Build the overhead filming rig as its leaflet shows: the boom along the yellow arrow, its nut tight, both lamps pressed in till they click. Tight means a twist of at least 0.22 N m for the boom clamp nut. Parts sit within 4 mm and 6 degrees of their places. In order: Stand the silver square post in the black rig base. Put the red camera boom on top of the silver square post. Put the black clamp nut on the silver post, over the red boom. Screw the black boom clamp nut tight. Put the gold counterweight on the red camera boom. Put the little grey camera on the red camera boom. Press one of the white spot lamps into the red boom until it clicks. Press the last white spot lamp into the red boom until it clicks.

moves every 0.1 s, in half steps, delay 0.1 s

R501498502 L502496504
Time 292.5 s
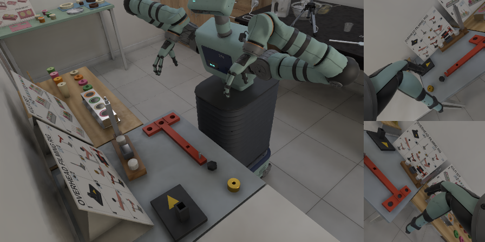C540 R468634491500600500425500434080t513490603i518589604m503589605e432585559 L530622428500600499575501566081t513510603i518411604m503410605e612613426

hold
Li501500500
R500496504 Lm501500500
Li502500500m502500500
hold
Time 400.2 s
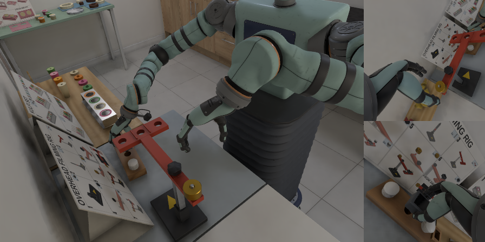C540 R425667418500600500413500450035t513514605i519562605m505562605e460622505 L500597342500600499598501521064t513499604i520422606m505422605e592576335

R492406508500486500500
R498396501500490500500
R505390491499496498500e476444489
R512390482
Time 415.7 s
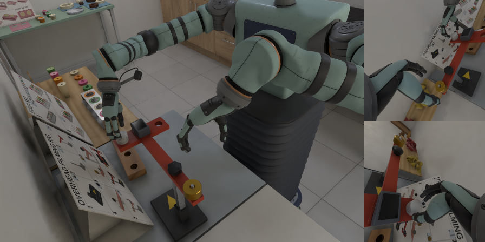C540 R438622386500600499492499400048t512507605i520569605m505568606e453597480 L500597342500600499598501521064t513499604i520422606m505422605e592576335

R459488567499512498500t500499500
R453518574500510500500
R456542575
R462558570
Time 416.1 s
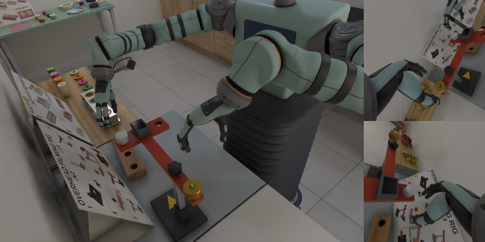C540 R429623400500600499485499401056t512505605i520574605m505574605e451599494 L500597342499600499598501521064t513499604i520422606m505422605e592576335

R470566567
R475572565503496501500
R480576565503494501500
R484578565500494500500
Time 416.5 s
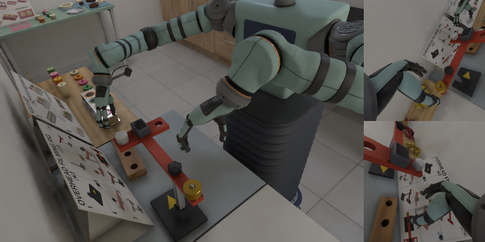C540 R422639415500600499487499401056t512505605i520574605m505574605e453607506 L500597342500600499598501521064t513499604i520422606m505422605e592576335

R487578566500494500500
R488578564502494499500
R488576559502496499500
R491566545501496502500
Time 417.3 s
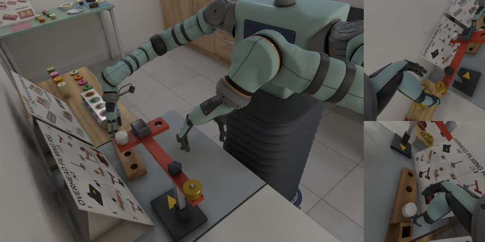C540 R417669435500600500493500400056t512505605i520574605m505574605e460619517 L500597342500600499598501521064t513499604i520422606m505422605e592576335

hold
hold
R503496501
R503498501
R500506500
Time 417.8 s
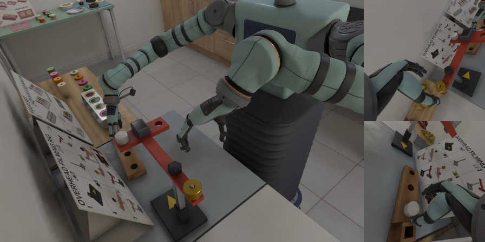C540 R417670435499600500493500400056t512505605i520574605m505574605e460620516 L500597342500600499598501521064t513499604i520422606m505422605e592576335

R500516500
R501526502
R503534501
R503530501
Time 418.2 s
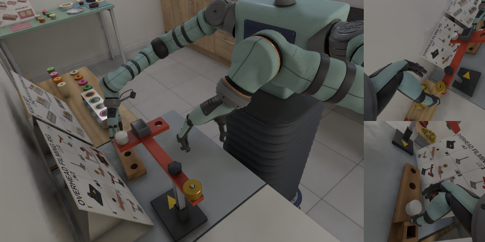C540 R417674434500600500493500400056t512505605i520574605m505574605e461622515 L500597342500600499598501521064t513499604i520422606m505422605e592576335

R503518501t500503500i500497500m500497500
R503508501t500508500i500491500m500492500
R500502500t500512500i500488500m500488500
Rt500511500i500488500m500488500
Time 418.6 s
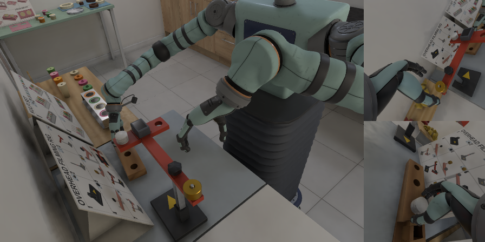C540 R417680434500600500493500400047t512509605i520568605m505569605e462624513 L500597342500600499598501521064t513499604i520422606m505422605e592576335

Rt500510500m500490500
Rt500503500i500495500m500495500
Ri499498500m500499500
Rt501508498i499496499m500497499
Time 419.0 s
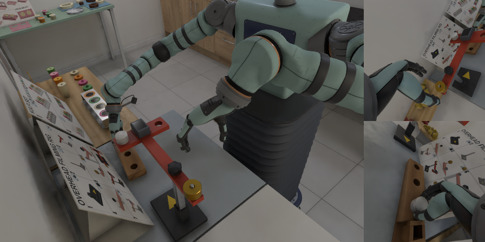C540 R417680434500600500493500400032t512516605i520560606m505560606e462624513 L500597342500600499598501521064t513499604i520422606m505422605e592576335

Rt502516496i499493498m500494497
R503488501t502518496i499492498m500493497
R503478501t501518496i499490498m500491497
R503470501
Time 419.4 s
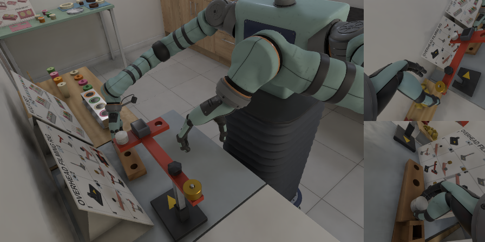C540 R417678434499600500493500400029t513518604i520560605m506560605e462623514 L499597342500600499598501521064t513499604i520422606m505422605e592576335

R504464500
R503468501
R503476501
R503486501
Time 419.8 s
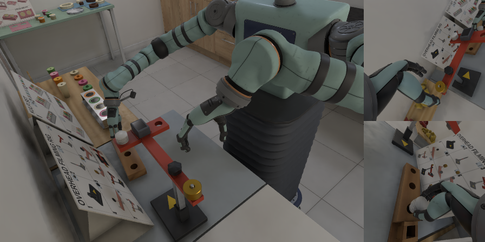C540 R417672434499600500493500400029t512518604i520559605m506559605e460621516 L500597342500600499598501521064t513499604i520422606m505422605e592576335

hold
hold
R513484495500498500500
R526468489500496500500
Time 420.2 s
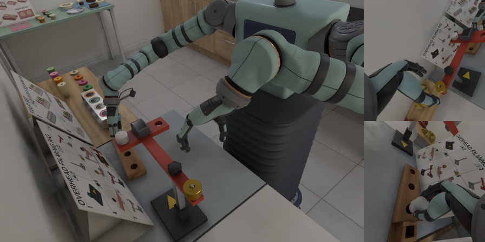C540 R417671434500600500493500400029t512518604i520559605m506559605e460620516 L499597342500600499598500521064t513499604i520422606m505422605e592576335

R542450487500494500500
R559434481499492498500
R566426476499490498500
R569422473502490499500
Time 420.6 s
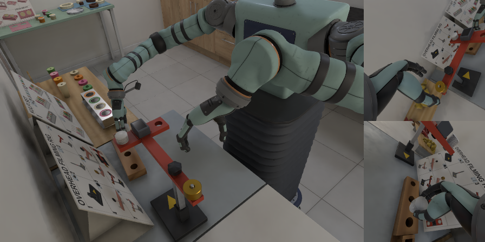C540 R427660431500600500498500400029t512518604i520559605m506559605e459616519 L500597342500600499598500521064t513499604i520422606m505422605e592576335

R568420471501490497500e485474491
R568416471499492498500
R566416470499494498500
R563418469499494498500
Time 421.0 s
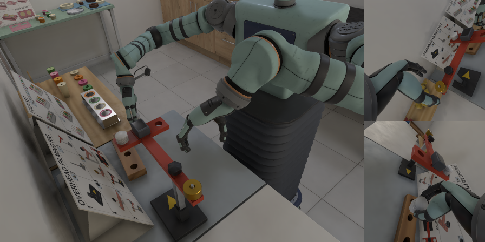C540 R444640423500600500505500400029t512518604i521559605m506559605e455607517 L499597342500600499598500521064t513499604i520422606m505422605e592576335

R561418465
R559418460499496498500
R556424448499492498500
R555436440502488499500
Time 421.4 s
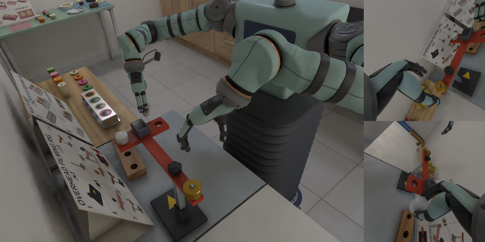C540 R456624414500600500509500400029t512518604i521559605m506559605e451599508 L500597342500600499598501521064t513499604i520422606m505422605e592576335

R548452439500486500500
R539468444499486498500
R526492463499490498500
R514514481498494501500
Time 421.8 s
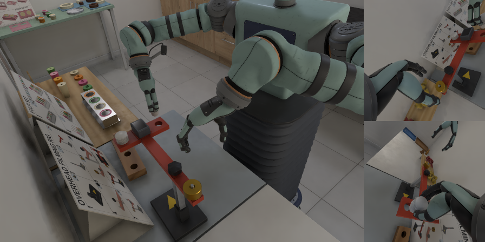C540 R464617403501600501518501402029t512518604i521559605m506559605e451596496 L500597341500600499598500521064t513499604i520422606m505422605e592576335

R506524493
R503524501
R503514503
hold
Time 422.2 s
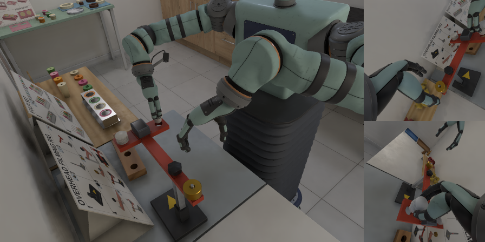C540 R465622401500600500519500402029t512518604i521559605m506559605e451599493 L500597342500600499598501521064t513499604i520422606m505422605e592576335

hold
hold
R500500504499500498500
R496504506498500496500
R498506505
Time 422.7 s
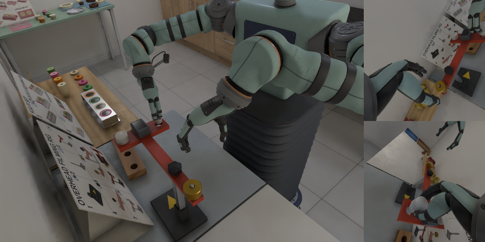C540 R465623401502600500519500402029t512518604i521559605m506559605e451600494 L500597342500600499598501521064t513499604i520422606m505422605e592576335

R502508504e504516498
R503508501
R503508501
hold
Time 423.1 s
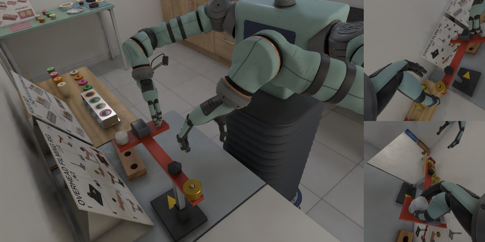C540 R465625402502600500519499402029t512518604i521559605m506559605e452603494 L500597342500600499598501521064t513499604i520422606m505422605e592576335

Rt503518496i498490498m499492498
hold
hold
R502506504
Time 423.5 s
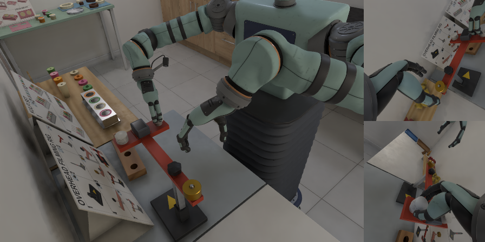C540 R465626402502600500519499402029t513518605i520560606m505559605e452603494 L500597342500600499598501521064t513499604i520422606m505422605e592576335

R502514504
R502516504
R501512502t500518496
R501508502
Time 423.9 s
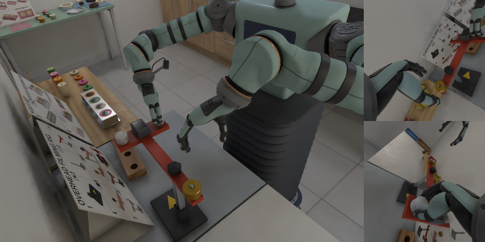C540 R465629402502600500519499402029t514518605i520560606m505559605e452605495 L500597342500600499598501521064t513499604i520422606m505422605e592576335

R502506504
R502506504
hold
R501498502
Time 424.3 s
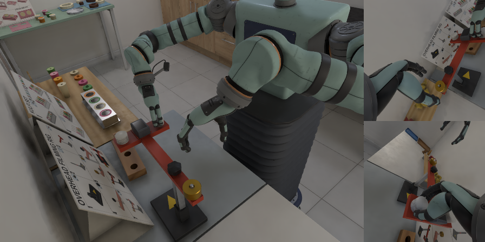C540 R465630402502600499519499402029t513518605i520560606m505559605e453605495 L500597342499600499598501521064t513499604i520422606m505422605e592576335

R501496502
R502494504
R502492504
R501492502
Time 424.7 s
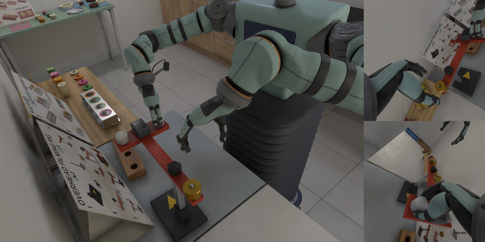C540 R465630402502600500519499402029t513518605i520560606m505559605e452605495 L500597342500600500598500521064t513499604i520422606m505422605e592576335

hold
hold
R502492504t500513497i499492498m501494498
Rt500504499i500497499m500498499
R502492504t500499500i500501500m500501500
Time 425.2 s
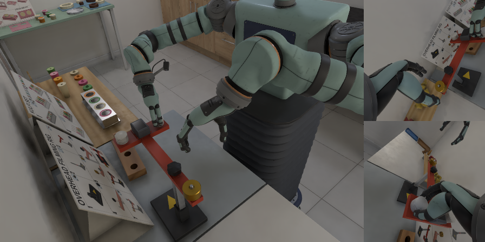C540 R465629402502600500519499402029t513518605i520560606m505560605e452605495 L500597342500600499598501521064t513499604i520422606m505422605e592576335

R502490504t500498500
R502474504t500498500i500501500m500501500
R502454504t500498500i500502500m500502500
R503432503501500502500t500495500i500505500m500505500
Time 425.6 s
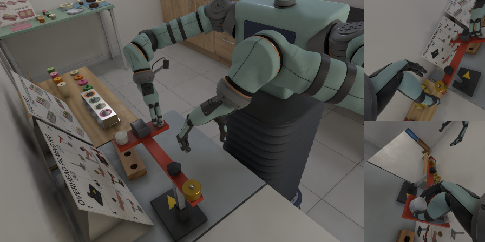C540 R465627402502600500519499402033t513516605i520562606m505561606e452603495 L500597342500600499598501521064t513499604i520422606m505422605e592576335

R505412502t500490500i500510500m500510500
R504404500501500502500t500490500i500510500m500511500
R503408501
R503428501m501503500
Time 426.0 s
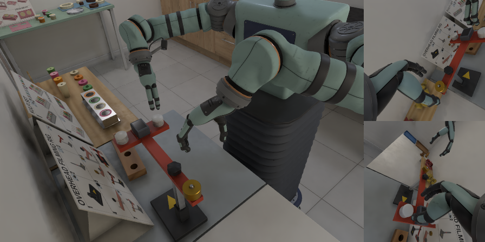C540 R465607402500600500519500402052t513507605i520572606m505572606e450588492 L500597342500600499598501521064t513499604i520422606m505422605e592576335

R503452501
R501474502
hold
hold
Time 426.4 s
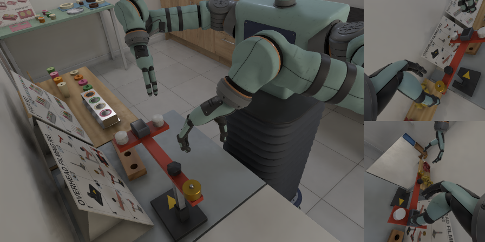C540 R465599402501600500519500402056t513505605i520574606m506573606e450584491 L500597342500600499598501521064t513499604i520422606m505422605e592576335

hold
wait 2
R503498501501500502500
hold
hold
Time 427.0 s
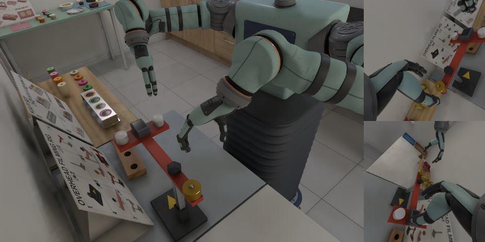C540 R465599402500600501519501402056t513505605i520574606m506573606e450584491 L500597342500600499598501521064t513499604i520422606m505422605e592576335

hold
hold
hold
hold
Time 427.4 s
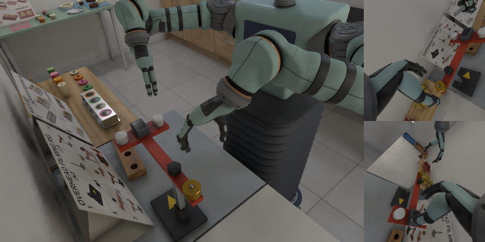C540 R465599402500600501519501402056t513505605i520574606m506573606e450584491 L500597342500600499598501521064t513499604i520422606m505422605e592576335

hold
hold
hold
hold
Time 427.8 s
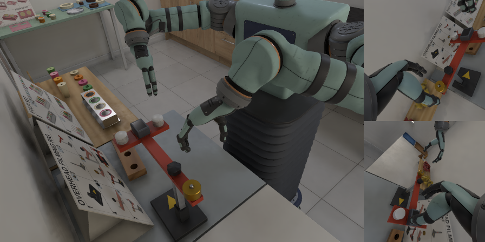C540 R465599402500600501519501402056t513505605i520574606m506573606e450584491 L500597342500600499598501521064t513499604i520422606m505422605e592576335

done
